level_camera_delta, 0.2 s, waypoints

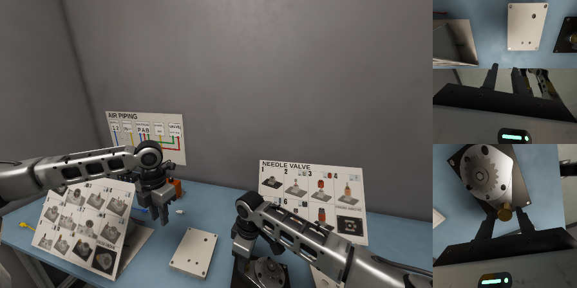R 89 487 306, 0 100 0, -50 0 -86, 46. L -169 352 336, 0 100 0, 87 0 -49, 30. Base. Camera 565, 0 33 94, 100 0 0

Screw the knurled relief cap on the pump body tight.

R500498500500500500500 B500500500
